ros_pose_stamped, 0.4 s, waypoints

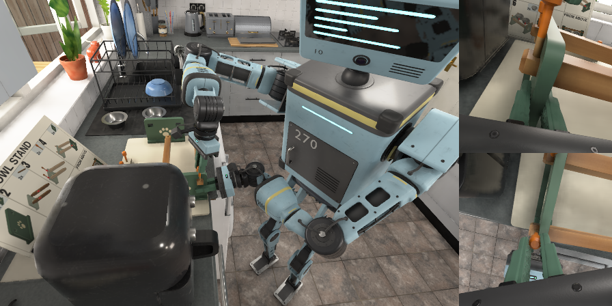R 430 -200 163, 16 0 -99, -9 -100 -2, 15. L 432 -211 54, 85 -48 -21, -49 -87 -1, 14. Base. Camera 724 281 708, -50 -57 -65, -78 62 5
right_pose: {position: {x: 0.4297, y: -0.1999, z: 0.1631}, orientation: {x: -0.996, y: 0.044, z: -0.080, w: 0.005}}
right_gripper: {position: 0.0145}
left_pose: {position: {x: 0.4321, y: -0.2105, z: 0.0537}, orientation: {x: 0.752, y: -0.200, z: 0.608, w: 0.157}}
left_gripper: {position: 0.0137}
base: {forward: 0.0000, left: 0.0000, turn_left: 0.000}

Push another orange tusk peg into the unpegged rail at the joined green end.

right_pose: {position: {x: 0.4290, y: -0.2005, z: 0.1511}, orientation: {x: -0.996, y: 0.044, z: -0.080, w: 0.005}}
right_gripper: {position: 0.0000}
left_pose: {position: {x: 0.4322, y: -0.2107, z: 0.0534}, orientation: {x: 0.750, y: -0.199, z: 0.609, w: 0.162}}
left_gripper: {position: 0.0003}
base: {forward: 0.0002, left: 0.0004, turn_left: 0.001}
